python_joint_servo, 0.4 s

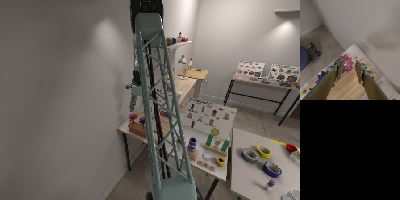R joints 49 41 98 23 39 71, 633 -574 265, 23 10 -97, 66 -75 8, 41. Torso joints 230. Base. Camera 26 133 884, 44 -74 -51, -86 -51 0
arm.servo_j([0.861, 0.719, 1.707, 0.400, 0.681, 1.239])
arm.gripper.move(0.041)
torso.move(0.230)
base.move(0.000, 0.000, 0.000)

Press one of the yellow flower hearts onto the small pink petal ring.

arm.servo_j([0.844, 0.754, 1.534, 0.316, 0.854, 1.058])
arm.gripper.move(0.032)
